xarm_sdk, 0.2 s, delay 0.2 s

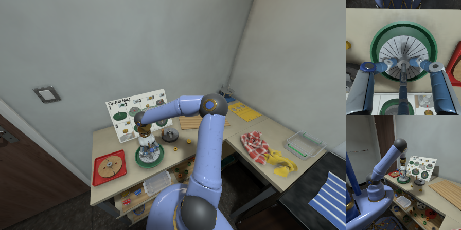R 447 60 66, -1 0 -100, 49 87 0, 32, tips 0 -24 146, 21 12 145, -20 12 146. Base. Camera 16 113 682, 69 -35 -64, -45 -89 0
arm.set_servo_cartesian([447.5, 59.9, 66.3, -179.8, -0.2, 150.8])
arm.set_gripper_position(190)
arm.move_thumb(0.0, -24.5, 145.7)
arm.move_index(20.6, 11.5, 145.4)
arm.move_middle(-20.5, 11.6, 145.5)
base.move(0.0, 0.0, 0.0)

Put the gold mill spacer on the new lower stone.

arm.set_servo_cartesian([445.1, 48.5, 126.9, -179.7, -0.3, 150.8])
arm.set_gripper_position(209)
arm.move_thumb(0.0, -26.0, 146.6)
arm.move_index(22.2, 12.6, 146.1)
arm.move_middle(-22.2, 12.7, 146.2)
base.move(-0.1, 0.2, 0.0)
